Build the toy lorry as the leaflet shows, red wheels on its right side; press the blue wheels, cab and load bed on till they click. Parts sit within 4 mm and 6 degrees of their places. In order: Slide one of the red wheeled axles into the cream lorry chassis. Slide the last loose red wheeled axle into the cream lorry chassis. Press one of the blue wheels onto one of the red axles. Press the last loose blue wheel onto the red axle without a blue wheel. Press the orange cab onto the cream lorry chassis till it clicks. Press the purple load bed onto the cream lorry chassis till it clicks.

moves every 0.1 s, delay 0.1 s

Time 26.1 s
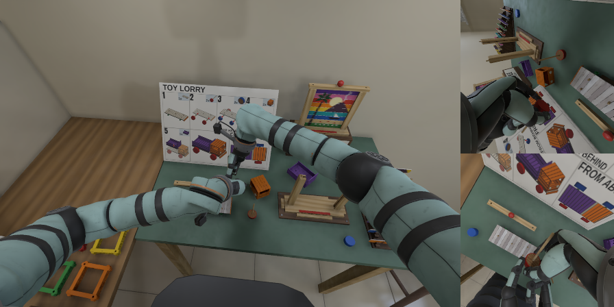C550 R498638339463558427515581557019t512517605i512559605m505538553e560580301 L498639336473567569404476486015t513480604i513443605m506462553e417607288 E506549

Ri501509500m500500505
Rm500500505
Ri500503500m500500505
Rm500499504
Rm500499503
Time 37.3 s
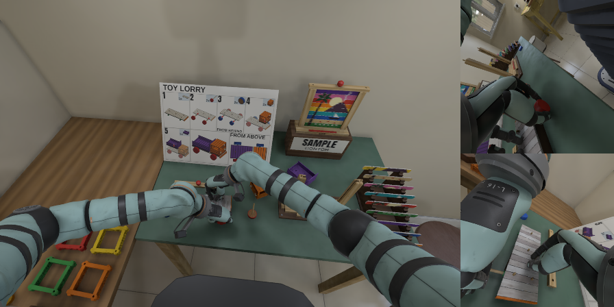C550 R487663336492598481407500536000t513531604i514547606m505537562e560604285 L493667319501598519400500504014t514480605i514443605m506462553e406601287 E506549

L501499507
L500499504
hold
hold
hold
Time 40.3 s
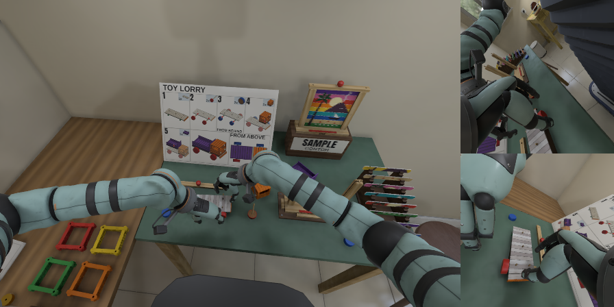C550 R497652333484597482420498560028t513511604i513568605m505537562e576606280 L484648309500600504400500501030t512490605i513432606m506464562e395591287 E506549

R527491492497525504500
R526491492497526503500e516515469 L500499498499500500500
R527491491497526503500e511515467
R528491490497525503500
R528491490498524503500
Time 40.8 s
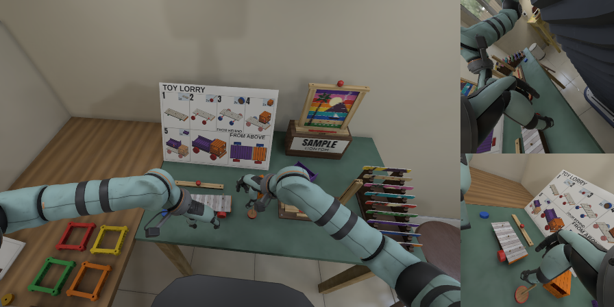C550 R510648329471595487454498589030t513510604i513569605m505537562e588614264 L483646306500600500400500501030t512490605i513432606m506464562e392588286 E506549

R525492491498519502500
R519494493499513501500
R511496496499508500500
hold
R501499499500500500500
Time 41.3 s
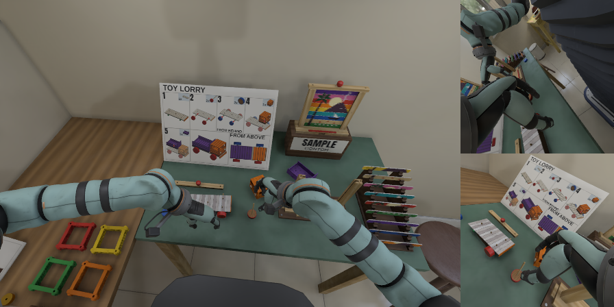C550 R521644326465593494484500599030t513510604i513569605m505537562e591618252 L483647306500600500400500501030t512490605i513432606m506464562e392588287 E506549

hold
R500498499
hold
hold
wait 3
R499499499
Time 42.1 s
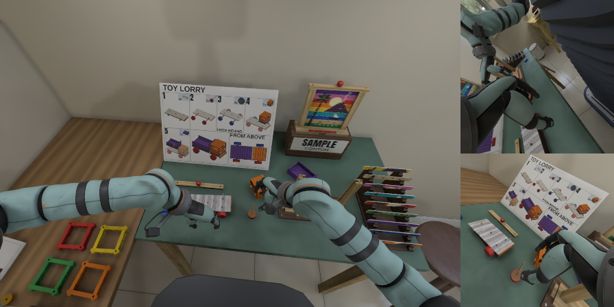C550 R521644326465593494484500599030t513510604i513569605m505537562e591618252 L483647306500600500400500501030t512490605i513432606m506464562e392588287 E506549

hold
R500499499
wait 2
R500505499
R499512499
R498521499
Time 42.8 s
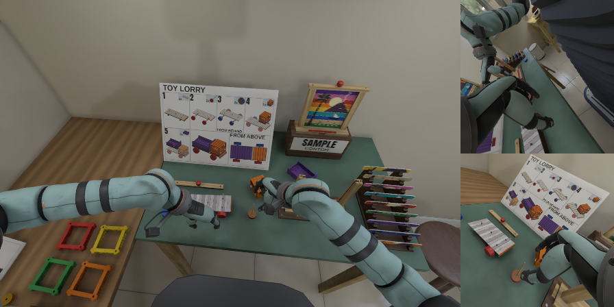C550 R521645326465593494484500599030t513510604i513569605m505537562e591618252 L483647306500600500400500501030t512490605i513432606m506464562e392588287 E506549

R497530498
R497534498
R497533499
R498528498
R498521498
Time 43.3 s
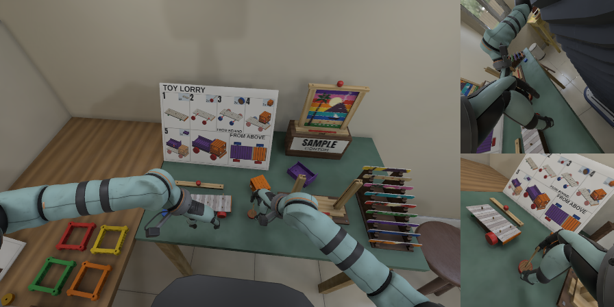C550 R519662325465593494484500599030t513510604i513569605m505537562e587620249 L483647306500600500400500501030t512490605i513432606m506464562e392588287 E506549

R499512499
R500506499
hold
hold
Rt500504500i500497500
